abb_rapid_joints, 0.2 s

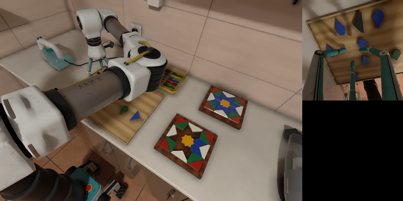R joints 80 13 -85 80 -100 91 19, 514 75 71, -1 0 -100, -69 -73 1, 50, tips 0 -31 200, 27 16 200, -27 16 200. Torso joints 440. Base. Camera 144 -430 598, 56 31 -76, 54 -84 5
MoveAbsJ [80.0,13.4,-84.7,79.8,-100.4,91.4,19.2], vmax, fine, tool0;
g_MoveTo 49.8;
Set_thumb [0.0,-31.1,199.7];
Set_index [27.2,16.0,199.7];
Set_middle [-27.1,15.6,199.6];
Set_torso [439.6];
Set_base [0.0,0.0,0.0];

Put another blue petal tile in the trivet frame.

MoveAbsJ [79.6,4.6,-85.4,71.2,-101.4,89.9,14.7], vmax, fine, tool0;
g_MoveTo 49.5;
Set_thumb [0.0,-31.2,199.7];
Set_index [27.3,16.1,199.6];
Set_middle [-27.3,15.6,199.6];
Set_base [0.0,-0.1,0.0];
